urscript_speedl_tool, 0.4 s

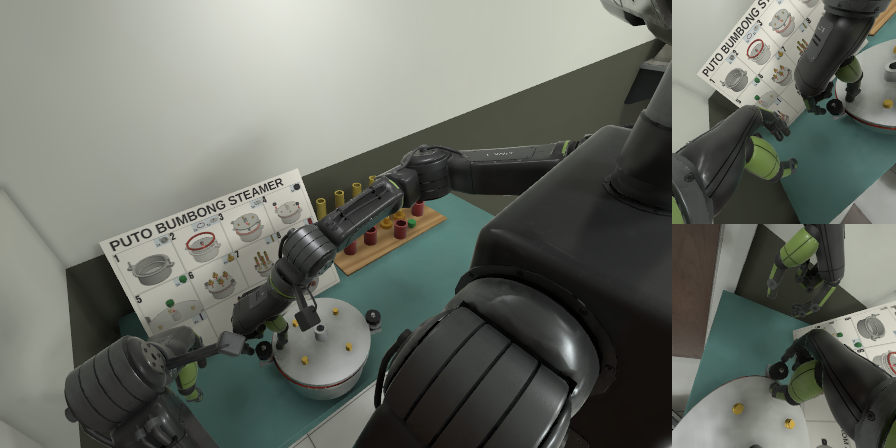R -160 542 340, 0 100 0, -98 0 -19, 23, tips 16 20 125, 15 73 126, 6 43 74, -10 41 66, -21 40 60. L -245 499 263, 0 100 0, 35 0 -94, 36, tips 15 -21 124, 24 -72 125, 7 -72 125, -10 -40 66, -21 -39 60. Base. Camera 1470, -4 62 78, 100 6 0

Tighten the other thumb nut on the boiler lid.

speedl(in_tool([0.006, 0.002, 0.003, 0.00, 0.00, 0.00]), a=5) # right
rq_move(255) # right
set_thumb([0.000, 0.025, -0.004]) # right
set_index([0.001, -0.022, -0.004]) # right
set_middle([0.000, 0.000, -0.006]) # right
set_ring([0.000, 0.000, -0.005]) # right
set_little([0.000, 0.000, -0.007]) # right
speedl(in_tool([0.000, 0.000, 0.000, 0.00, 0.00, 0.00]), a=5) # left
rq_move(160) # left
set_thumb([0.000, 0.000, 0.000]) # left
set_index([0.000, 0.000, 0.000]) # left
set_middle([0.000, 0.000, 0.000]) # left
set_ring([0.000, 0.000, 0.000]) # left
set_little([0.000, 0.000, 0.000]) # left
set_base([0.000, 0.000, 0.000])
